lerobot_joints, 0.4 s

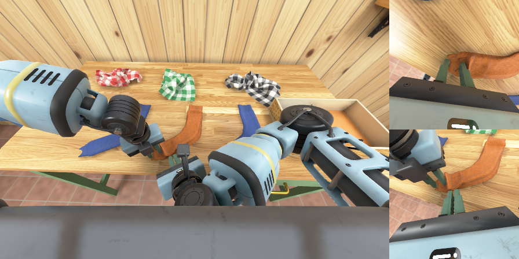R joints 104 7 -102 136 -163 102 96, 360 66 858, 70 36 -61, 46 -89 0, 4. L joints 141 36 -125 127 -92 57 113, 404 145 816, 4 -8 -100, 45 -89 9, 26. Torso joints 355. Base. Head 0 55. Camera 204 0 1245, 57 0 -82, 0 -100 0
{"right_j1.pos": 103.5, "right_j2.pos": 6.8, "right_j3.pos": -101.6, "right_j4.pos": 135.7, "right_j5.pos": -163.4, "right_j6.pos": 102.0, "right_j7.pos": 95.7, "right_grip.pos": 4, "left_j1.pos": 141.0, "left_j2.pos": 36.3, "left_j3.pos": -125.4, "left_j4.pos": 126.7, "left_j5.pos": -92.1, "left_j6.pos": 57.4, "left_j7.pos": 113.4, "left_grip.pos": 23, "t1.pos": 354.8, "forward.pos": 0.0, "left.pos": 0.0, "turn_left.pos": 0.0, "pan.pos": 0.1, "tilt.pos": 55.0}

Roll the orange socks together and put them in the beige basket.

{"right_j1.pos": 103.5, "right_j2.pos": 6.9, "right_j3.pos": -101.6, "right_j4.pos": 135.7, "right_j5.pos": -163.4, "right_j6.pos": 101.9, "right_j7.pos": 95.7, "right_grip.pos": 6, "left_j1.pos": 140.4, "left_j2.pos": 36.2, "left_j3.pos": -125.6, "left_j4.pos": 126.5, "left_j5.pos": -92.8, "left_j6.pos": 57.2, "left_j7.pos": 113.7, "left_grip.pos": 21, "t1.pos": 354.8, "forward.pos": 0.1, "left.pos": 0.0, "turn_left.pos": 0.0, "pan.pos": 0.1, "tilt.pos": 55.0}
